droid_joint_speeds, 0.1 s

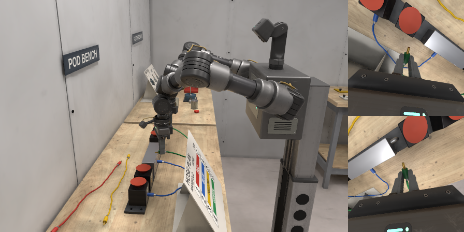R joints 109 12 -115 95 -69 17 7, 536 -113 171, -1 0 -100, -27 -96 1, 13. L joints 115 19 -127 99 -59 19 4, 545 186 174, 0 0 -100, 28 -96 0, 13. Torso joints 831. Base. Camera 429 1339 733, 5 -94 -33, -100 -6 0

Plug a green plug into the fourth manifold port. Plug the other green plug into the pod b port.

[-0.06, -0.25, -0.04, -0.15, 0.08, -0.03, -0.31, 1.00, -0.12, 0.18, 0.12, -0.01, -0.15, -0.11, -0.66, 1.00, -0.003, 0.000, 0.000, 0.00]
